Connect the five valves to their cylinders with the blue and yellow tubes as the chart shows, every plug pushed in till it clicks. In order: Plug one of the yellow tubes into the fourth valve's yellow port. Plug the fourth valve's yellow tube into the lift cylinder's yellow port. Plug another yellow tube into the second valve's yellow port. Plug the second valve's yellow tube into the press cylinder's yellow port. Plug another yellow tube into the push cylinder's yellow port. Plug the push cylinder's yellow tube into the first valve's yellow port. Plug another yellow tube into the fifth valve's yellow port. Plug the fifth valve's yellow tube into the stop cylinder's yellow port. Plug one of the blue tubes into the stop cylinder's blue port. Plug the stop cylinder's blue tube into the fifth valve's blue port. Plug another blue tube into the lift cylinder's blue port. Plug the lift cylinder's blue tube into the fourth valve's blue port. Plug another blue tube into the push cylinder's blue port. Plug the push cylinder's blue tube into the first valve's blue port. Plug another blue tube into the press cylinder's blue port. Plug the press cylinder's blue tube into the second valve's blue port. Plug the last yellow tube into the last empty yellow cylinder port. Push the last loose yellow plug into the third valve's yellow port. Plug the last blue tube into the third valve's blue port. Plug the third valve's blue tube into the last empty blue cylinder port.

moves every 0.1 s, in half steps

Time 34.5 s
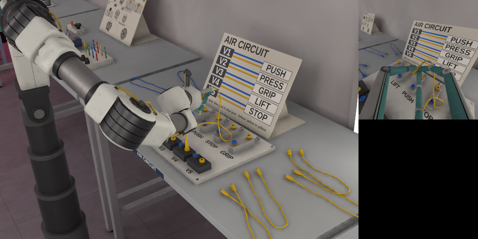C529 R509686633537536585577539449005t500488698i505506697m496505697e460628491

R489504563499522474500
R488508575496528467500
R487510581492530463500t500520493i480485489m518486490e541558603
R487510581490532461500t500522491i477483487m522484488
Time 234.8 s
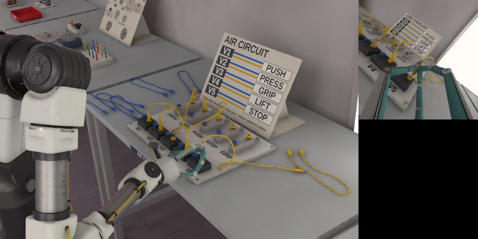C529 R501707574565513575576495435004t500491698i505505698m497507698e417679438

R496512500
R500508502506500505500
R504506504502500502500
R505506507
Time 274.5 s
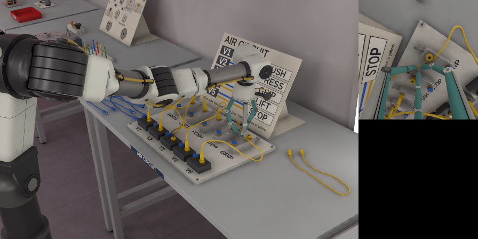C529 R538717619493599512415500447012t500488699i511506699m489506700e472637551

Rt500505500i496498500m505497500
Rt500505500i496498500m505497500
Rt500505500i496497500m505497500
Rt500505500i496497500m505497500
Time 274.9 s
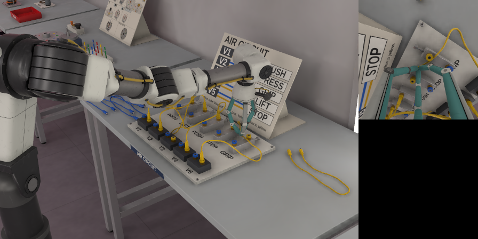C529 R538717619493599512415500447001t500494700i507504700m495503700e472637551

Rt500506500i496497500m506496499
Rt500507500i495497500m506496499
Rt500507499i494496499
Ri493496498
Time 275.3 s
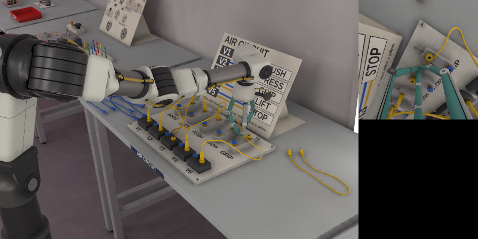C529 R538717619493599512415500447000t500496702i506504701m495504702e472637551

Rt500509496i491494496m510493495
Rt500514494i486491493m516490492
Rt500516493i482489491m519488490
Rm519488491
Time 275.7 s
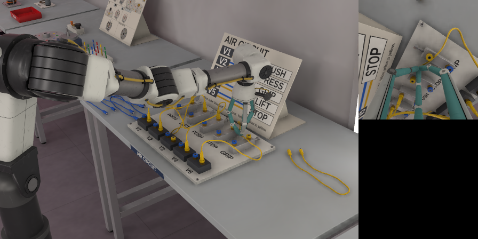C529 R538717619493599512415500447000t500497701i505504701m496504701e472637551

hold
hold
hold
hold
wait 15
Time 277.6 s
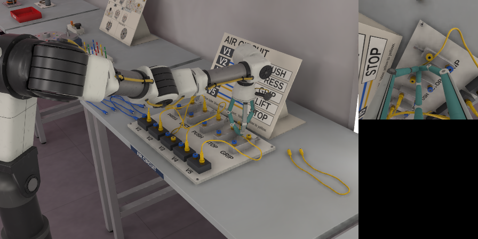C529 R538717619493599512415500447000t500497701i505504701m496504701e472637551

hold
hold
hold
hold
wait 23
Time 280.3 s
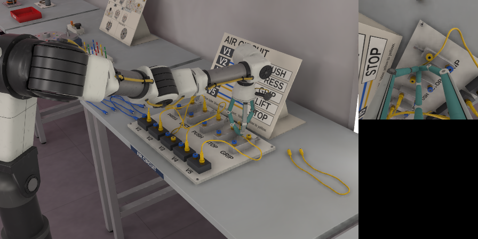C529 R538717619493599512415500447000t500497701i505504701m496504701e472637551

hold
hold
hold
hold
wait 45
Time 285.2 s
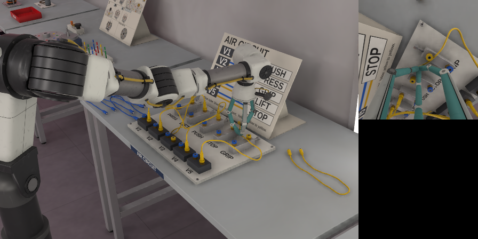C529 R538717619493599512415500447000t500497701i505504701m496504701e472637551

hold
hold
hold
hold
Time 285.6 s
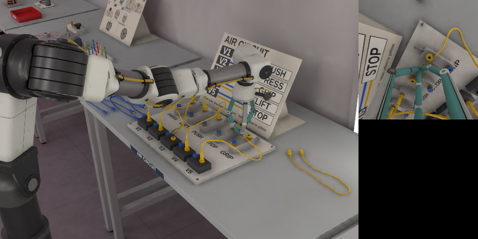C529 R538717619493599512415500447000t500497701i505504701m496504701e472637551

hold
hold
hold
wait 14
R496496496498506498500t500513494i484490492m517489491
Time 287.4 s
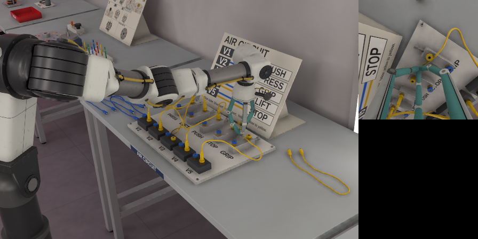C529 R538717619493599512415500447000t500497701i505504701m496504701e472637551

R495496493496512498500t500504497i493495496m507494495
Rt500493499i504501498m495501498
R494496495498508498500t500488500i508504499m491504499
R496496496496514498500t500490500
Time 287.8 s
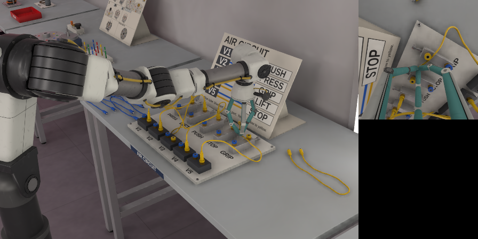C529 R538717619494599511412500452006t500490700i508504699m492505699e471638552

R497496494494526497500i506503501
R497496494490536497500i503502501
R497496494489540495500i503501501
R497498494489540495500
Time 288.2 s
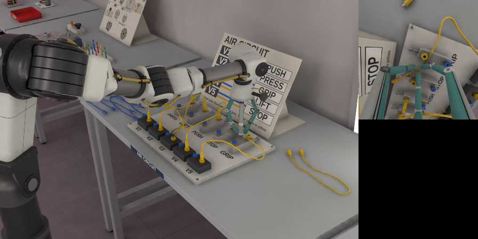C529 R538717618497600507406500467018t500484700i513507700m487508700e469637553

R497498494490540497500i502501500
R497498492490536497500
R497498492492530499500
R497506490494520499500
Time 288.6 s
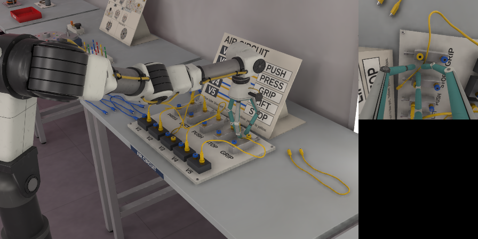C529 R538718617500600502401500487018t500484700i514508699m487508700e469635554

R497512488496512500500
R497514490
R497512492
R496508496
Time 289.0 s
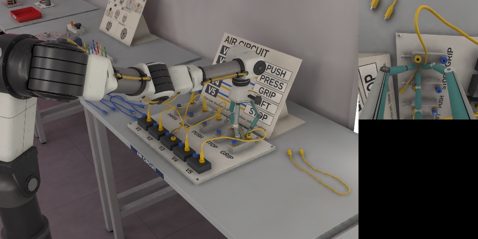C529 R539720615500600500400500493018t500484700i513508699m487507700e470635554

hold
hold
Rt500503500i500498500m502499500
Rt500505500i497497500m504498500
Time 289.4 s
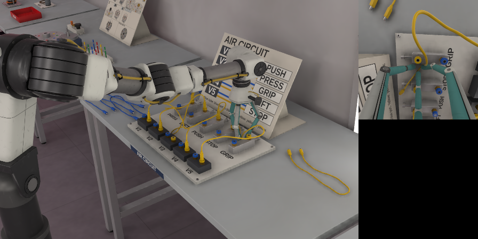C529 R539721615500600500400500493016t500485700i512509699m490506699e470636553

Rt500505500m504498500
R496496498t500505500i497497500m504498500
Rt500505500i497497500m504497500
Rt500505500i497497500m504497500
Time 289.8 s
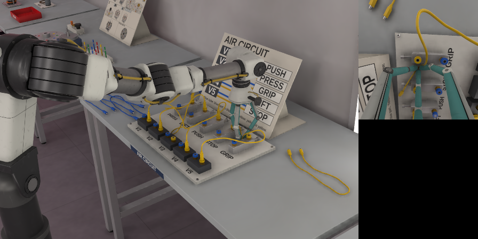C529 R539721615500600500400500493003t500492700i508505699m494503699e470636553

Rt500505500i497498500m504497500
Rt500506500i497498501m505497500
Rt500507499i496498500
Rt500507499i495497500m506496499
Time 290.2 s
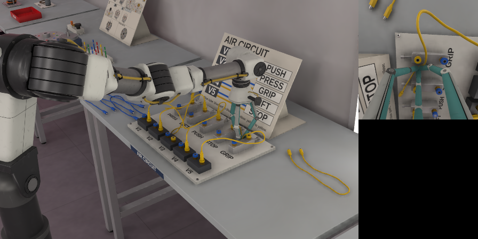C529 R539721615500600500400500493000t500495701i506504700m496504701e470636553

Ri494496499
Ri493495499
Rt500506498i495497498m506495497
Rt500511496i490493495m512492494
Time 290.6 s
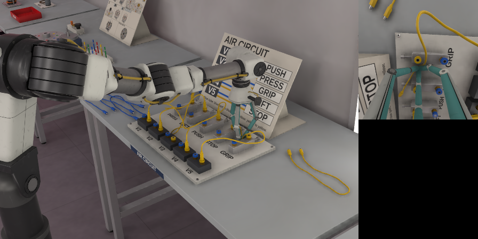C529 R539721615500600500400500493000t500496701i505504702m495504702e470636553

Rt500515494i485490492m517489492
Rt500517493i483489492m519488491
hold
hold
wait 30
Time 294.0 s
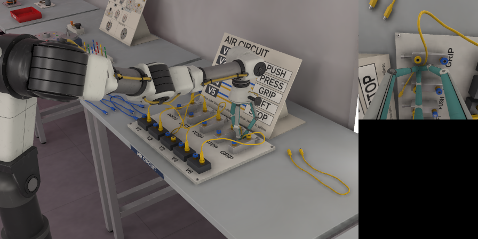C529 R539721615500600500400500493000t500497701i505504701m496504701e470636553

hold
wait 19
R496484498t500526488i471482484m531480482
R496470500t500539478i455473469m547471467
R495450506502500500500t500546472i447469459m554467457
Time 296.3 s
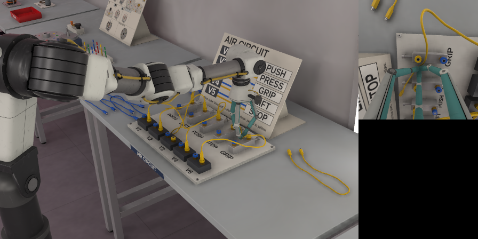C529 R539719616500600500400500493000t500499699i505504700m498505701e470635554

R495434511506500501500t500544473i448469460
R498422520510498499500t500530483i460476473m539473471
R499418526514496500500t500488503i500506499m488494501
R498422532516496502500t500463514i538531521m450514525e507476509
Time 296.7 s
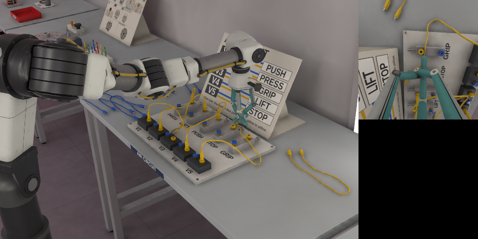C529 R539707620500600506400500491043t500519687i482476683m535495680e466633557

R500430532514496502500t500462514i539533520m448515524
R501442530512498501500t500470509m460512514
R499454526510498501500m474505507
R498466520
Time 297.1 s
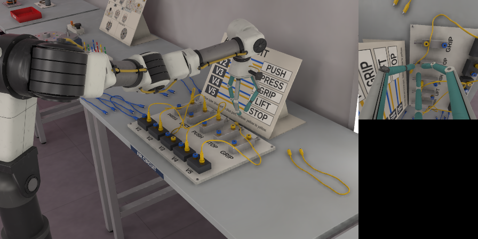C529 R539698625499599513401500490023t500482700i516508700m485509699e467630558

R496476514504498500500t500499500i500501500
R497486506
hold
hold
hold
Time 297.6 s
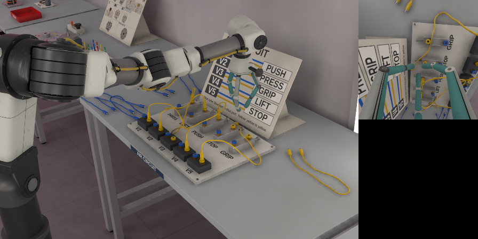C529 R539696627499599514401500489024t500482700i516509700m484509699e468628559

R495498511
R493500525500498500500
R492502539500496500500
R493506547
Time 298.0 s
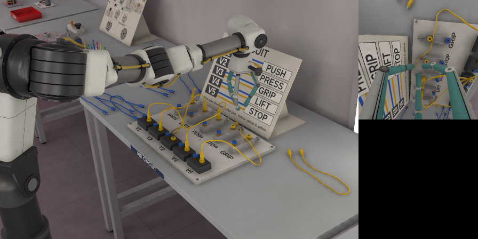C529 R539697631498599513401500488024t500482700i516509700m484509699e471625558

R493508542500496500500e598422465
R490502533502496500500e593422464
R490494519e564444471
R487488511e532474483
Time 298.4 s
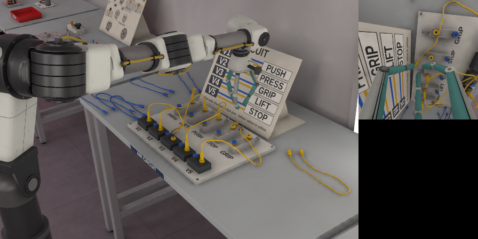C529 R539698637498599513401499486024t500482700i516509700m484509699e484613554

hold
hold
hold
hold
hold
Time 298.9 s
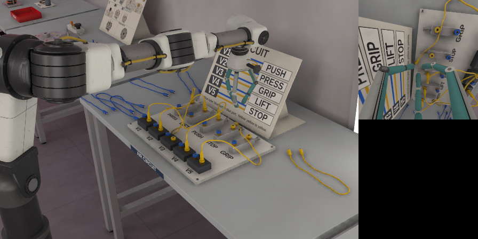C529 R539698638498599514401500486024t500482700i516509700m484509699e486612553

hold
R493496489e518498486 B501501500
R495496487e533488473 B502502500
R498494482e548484463 B503504500
R496492481e548482463 B504505500
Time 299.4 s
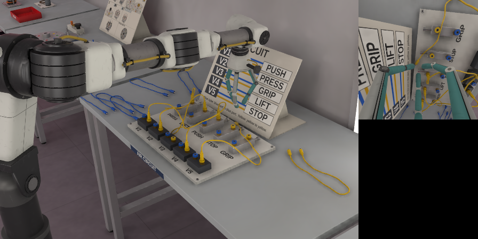C529 R539698638498599514401500486024t500482700i515509700m484509699e490610551

R496494477 B504505500
R496496479 B504505500
R496496483 B503504500
hold
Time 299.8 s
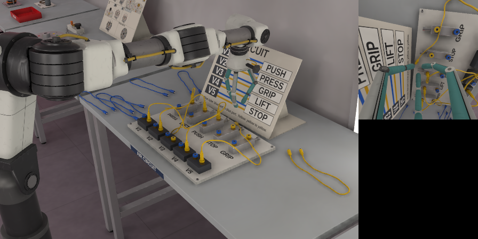C529 R538698638498599514401500486024t500482700i516509700m484509699e495607548

hold
hold
hold
hold
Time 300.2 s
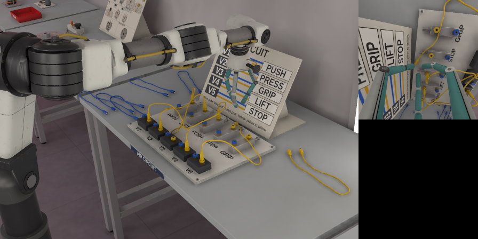C529 R538698638498599514401500486024t500482700i516509700m484509699e496607547

hold
hold
hold
R496496498
R498496498
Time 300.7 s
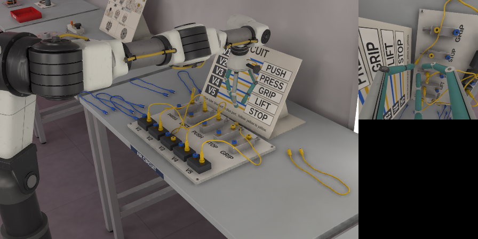C529 R538698638498599514401500486024t500482700i516509700m484509699e495607548

R502494500500500498500
R502494502
R502492500498500498500e434530547
Re424536554
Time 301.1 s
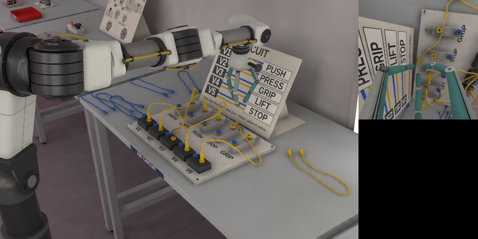C529 R540697639498599514401500486024t500482700i516509700m484509699e490610552

R491494491
R486492484
R482490478
R479490472
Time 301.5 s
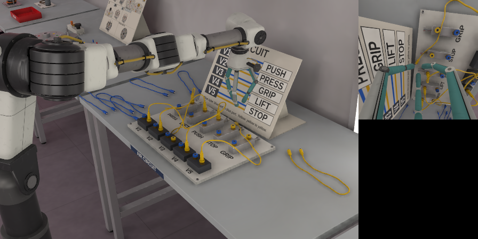C529 R538697638498599513401500486024t500482700i516509700m484509699e475616561

R479492470500500500500e441520522
R479494472e452510517
R481494474e466506512
R482496480
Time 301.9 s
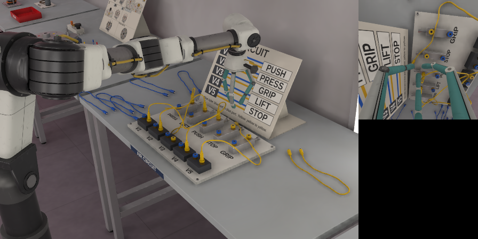C529 R535696634498599514401500485024t500482700i516509700m484509699e464620566

R487496487500502500500
hold
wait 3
R498496498
R498496496
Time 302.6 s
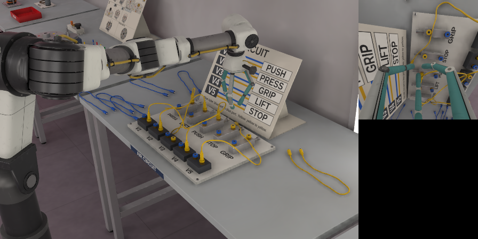C529 R534696633498599514401500486024t500482700i516509700m484509699e461621567

R499496494 B501501500
R499496492 B502502500
R497496492 B502503500
R497496492 B502503500
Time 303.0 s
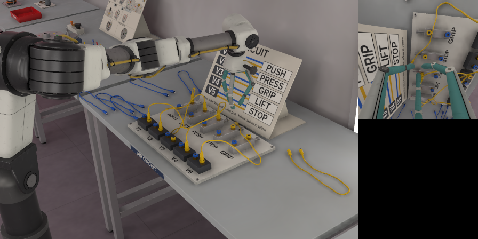C529 R535696633498599514401500486024t500482700i516509700m484509699e460621568

R499496488 B503503500
R502496486 B504504500
R504498484 B504505500
R504498482 B504505500
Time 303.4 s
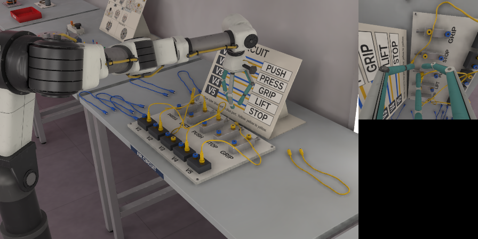C529 R535696633498599514401500486024t500482700i516509700m484509699e459622570

R502496480 B505505500
R504496478 B505506500
R507498477 B506507500
R507498475 B506508500
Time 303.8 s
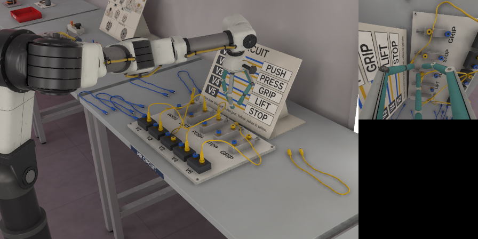C529 R534696633498599514401500486024t500482700i516509700m484509699e457622573

R507498475 B507508500
R507498473 B507508500
R507496471 B507508500
R509496469 B507509500
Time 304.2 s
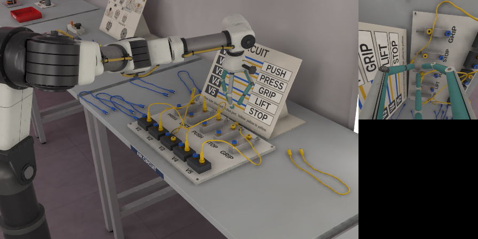C529 R534696633498599514401500486024t500482700i516509700m484509699e454624577

R509496469 B508510500
R509496469 B509510500
R510498467 B509510500
R512498465 B509511500
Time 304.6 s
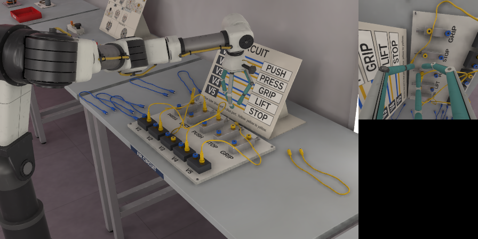C529 R534696634498599514401500486024t500482700i516509700m484509699e452625582

R512498461 B509511500
R510496463 B510511500
R512496461 B510512500
R514496461 B510512500
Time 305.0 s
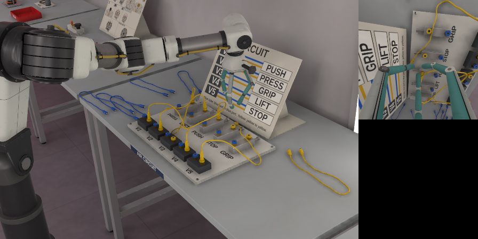C529 R534696634498599514401500486024t500482700i515509700m484509699e449626587

R513496459 B510512500
R513496459 B511512501
R515498457 B511513501
R515498459 B511513500
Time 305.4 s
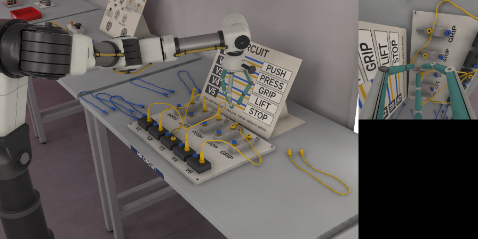C529 R534696634498599514401500486024t500482700i516509700m484509699e447627593

R515498457 B511513500
R513496457 B511513500
R515498457 B511514500
R515496457 B512514500
